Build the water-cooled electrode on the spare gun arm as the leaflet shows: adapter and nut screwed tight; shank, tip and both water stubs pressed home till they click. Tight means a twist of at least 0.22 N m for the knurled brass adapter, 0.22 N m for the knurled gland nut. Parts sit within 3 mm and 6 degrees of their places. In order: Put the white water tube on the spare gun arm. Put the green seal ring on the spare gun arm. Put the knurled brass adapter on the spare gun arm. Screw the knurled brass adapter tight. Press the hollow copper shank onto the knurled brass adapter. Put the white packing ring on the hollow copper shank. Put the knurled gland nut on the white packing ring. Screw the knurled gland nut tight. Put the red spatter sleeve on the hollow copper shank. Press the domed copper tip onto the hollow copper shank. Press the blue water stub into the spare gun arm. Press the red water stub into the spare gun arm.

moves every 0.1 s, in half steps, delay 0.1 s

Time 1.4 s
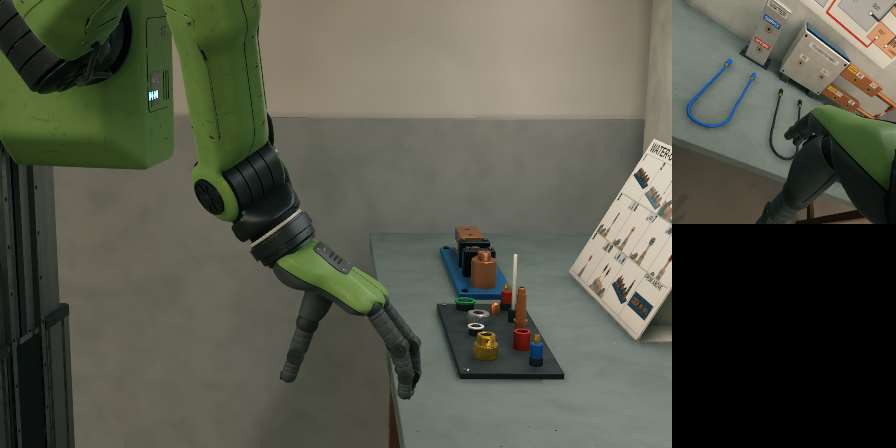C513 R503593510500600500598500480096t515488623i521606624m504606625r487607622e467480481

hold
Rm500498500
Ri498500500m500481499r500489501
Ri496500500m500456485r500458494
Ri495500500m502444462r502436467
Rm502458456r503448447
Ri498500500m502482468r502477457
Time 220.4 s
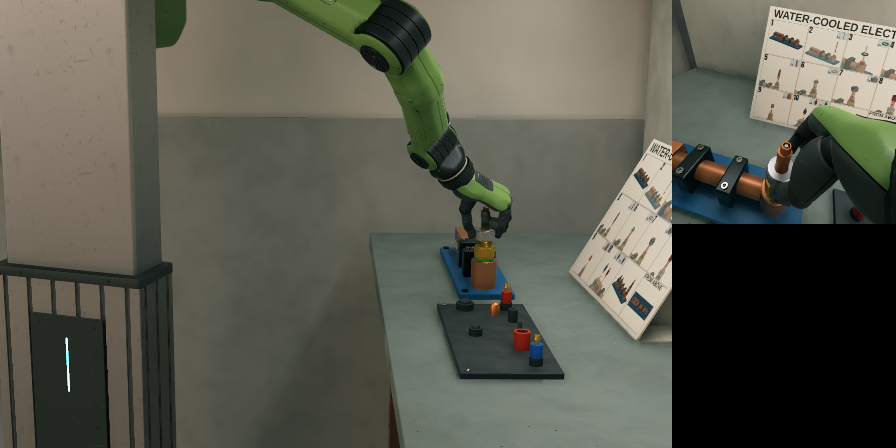C513 R569609742506591542599500487017t514524624i516569625m507543571r490541563e522519671

R493500503504606498500t503514497i501487497m500500497
R496500506499606503500t502515497m500500497r500500497
R496498506496608506500
R499498507497612508500m500500497r500501497
R499498507499612503500
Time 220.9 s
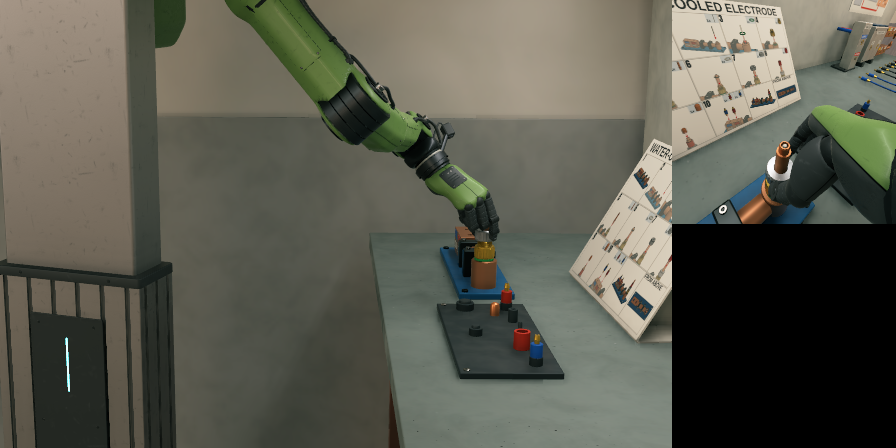C513 R569609743538590519544501410017t514524624i515569625m507544567r490541559e509548688

R499500507499610498500t503514497m500500497r500501498
R498500505498582496500t502506499i501494499m500500499r500499500
R499498503498540496500t500499500i500499500m500500502r500499501
R501498497500504500500t499498500i500501500
R500498496501480502500t500496500i500502500r500500501
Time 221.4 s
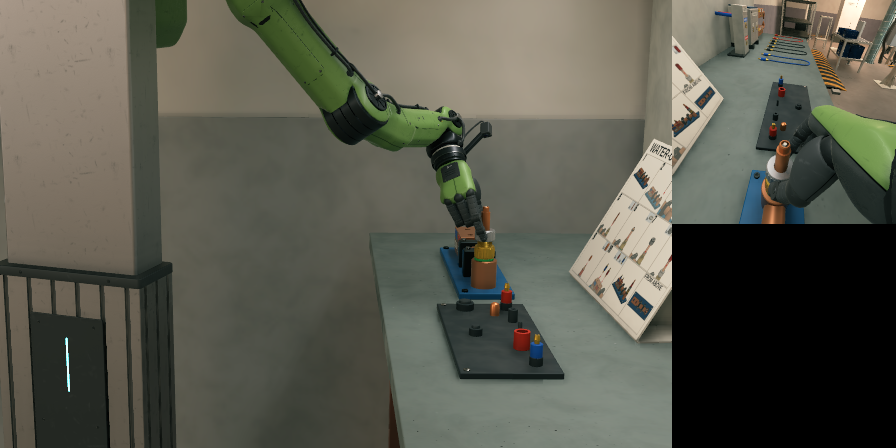C513 R568609744542590490477500403018t514524624i515571625m507543565r490541557e509552718

R500500491502450504500t500496500i500503500
R504500489502416504500
R504500489500394500500t500497500m500500501r500500501
R504500489502388495500i500501500m500500504r500500504
R503502492503390492500i500501500m500500506r500499506
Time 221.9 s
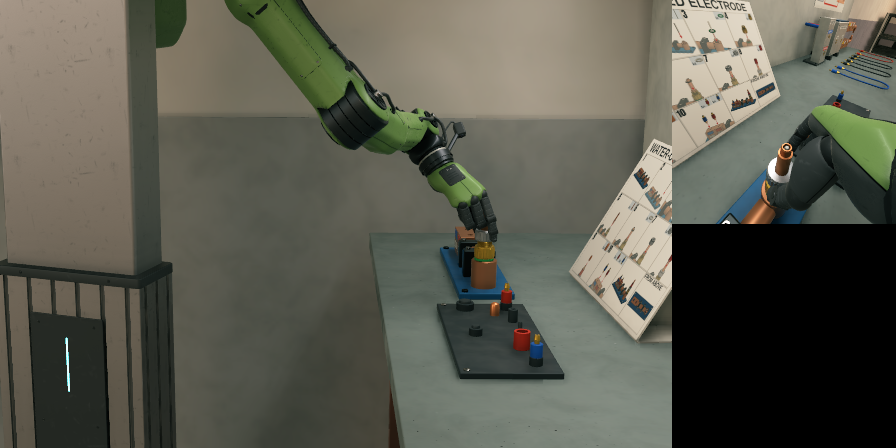C513 R569609742538591518543500410025t514519624i515574625m507543567r490541559e508551696

R504502498504394494500
R504500500502396499500t501503500i500497500m500500504r500500504
R507500501495394504500t501508499i500492499m500500501r500500501
R508500503491398504500t501505500i500495500m500500502r500500502
R510500502491410504500t500504500i500496500r500500501
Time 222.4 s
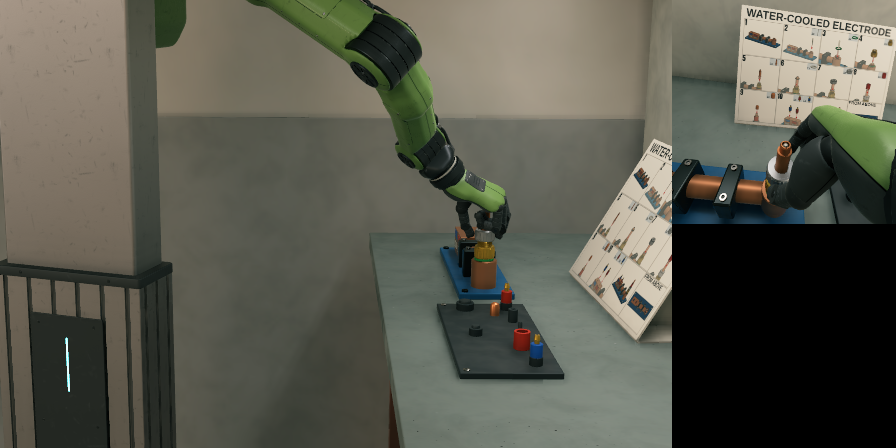C513 R569609743511590542597499477022t515521624i515572625m507543573r490540565e519525671

R506498499494432501500t499500500i501497500
Rt500506499i501492498m500500498r500501499
R498498501502512499500t501511498i502488497m500500497r500500497
R496500500507560501500t501513497i502487496m500500497
R493500499512590497500t501514497i501486497m500500497r500500497
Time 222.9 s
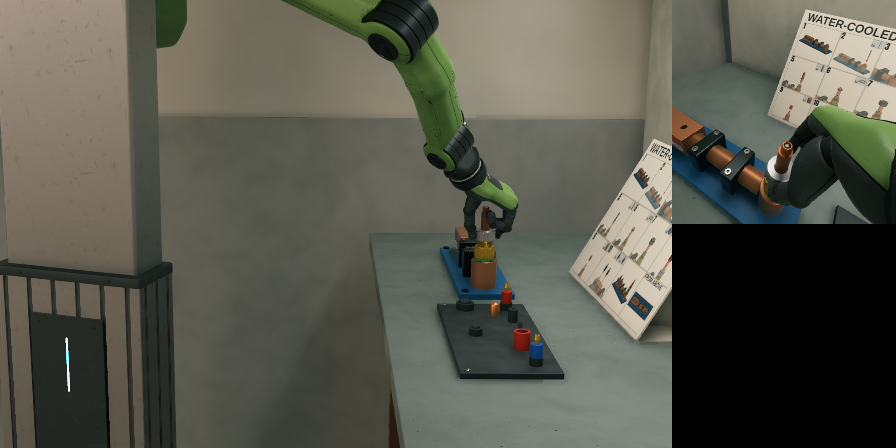C513 R569610743494592539599500515017t514524624i516569625m507543572r490540564e524515672

R491498500511602495500t502514497i501487497m500500497r500500497
R490498502507604497500m500500497
R494500505502604499500m500500497r500500497
R496498506497606503500m500500497
R496496506496610506500t503514497m500500497r500501497
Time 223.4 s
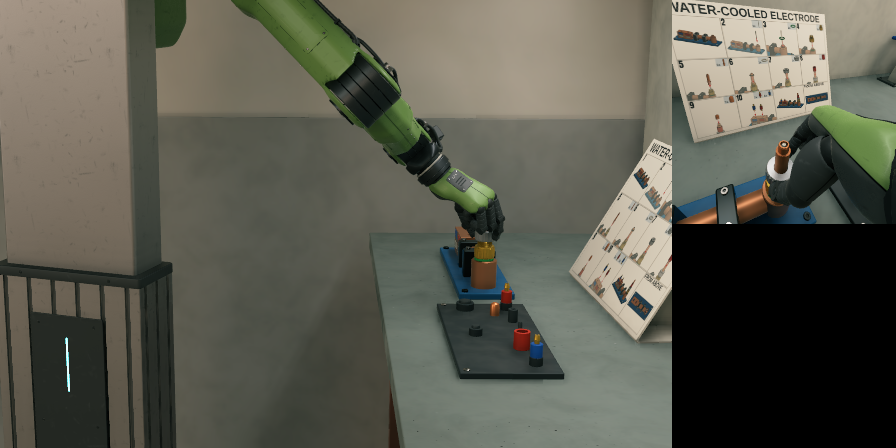C513 R569610743532589532570500429017t514524624i515568625m507543568r490540560e511540678

R499498507496612506500
R499498507499610503500m500500497r500501498
R499498507498602496500t502510498i501490498m500501498
R500498504498566495500t501503499i501496499m500500501r500500501
R500498500498528496500t500499500i500501500
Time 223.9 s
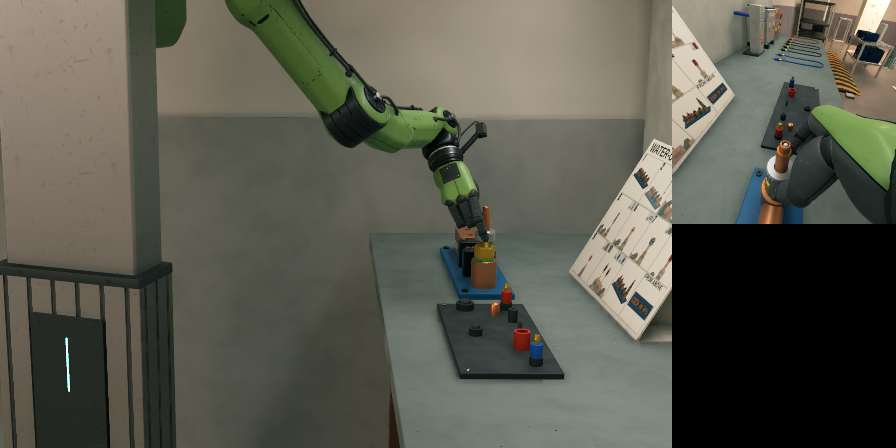C513 R568610743542590492482500402017t515525624i515570626m507544564r490542557e509553714

Rt500497500i500501500
Rt500496500i500502500
Rt500496500i500503500
Rt500497500
Ri500503500m500500503r500499503
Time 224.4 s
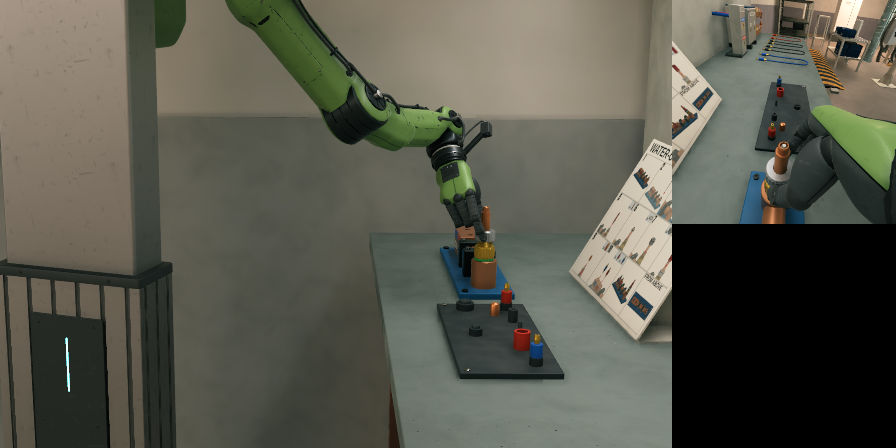C513 R568609743543590490476500403023t514520624i515573626m507543566r490541558e509552718

R500500500m500500506r500499505
R500500500501492502500t501499500m500500506r500499506
R499500498501480502500m499500505
R501498493502452504500r500500503
R502498490500418504500m500500502
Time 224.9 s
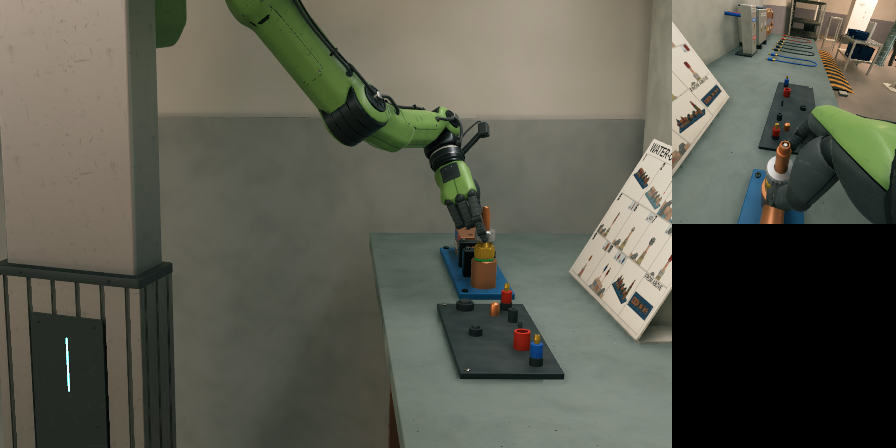C513 R568609743542590493483500401026t515518624i515575626m507543572r490540564e509553716

R502500490500396500500
R503500492502390495500
R502502495503390492500
R503502497504394494500
R506502499502396499500i500499500
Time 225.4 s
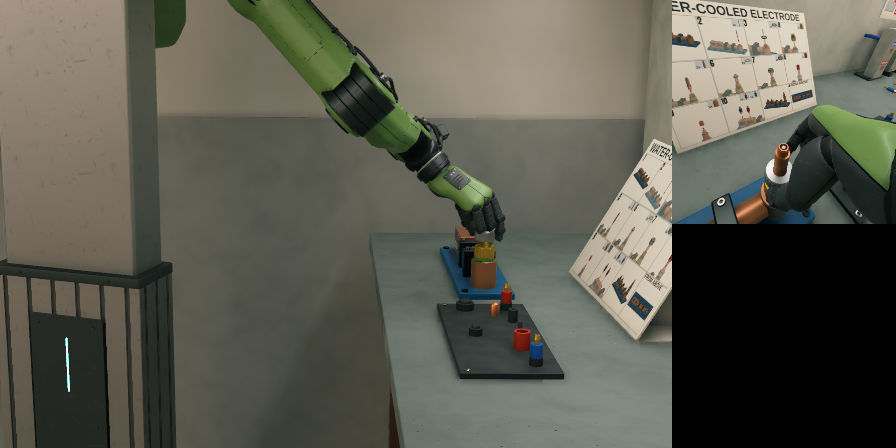C513 R569609742531589532574499433026t515518624i515575626m507543574r490540566e510544682

R507500501495396504500t500505500i500494499m500500499
R507500501491398504500i500495500m499500500
R508500503491408504500i500495500
R507498501495428502500t500503500i500501500m500500501
Rt500503500
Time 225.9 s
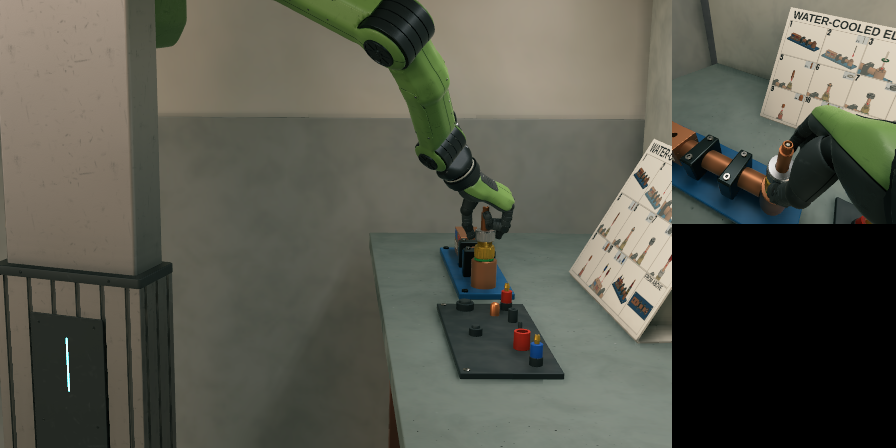C513 R569610743493592539599500517020t515522624i515571626m506543574r490540566e523517671

R500498500500508500500t500503500
R497500499506556499500t500502500i500496500
R493500499510590498500t501507499i501490499m500500498r500500498
R491500500511604495500t502513497i501486497m500500497r500500497
R493500503507606497500t502514497m500500497
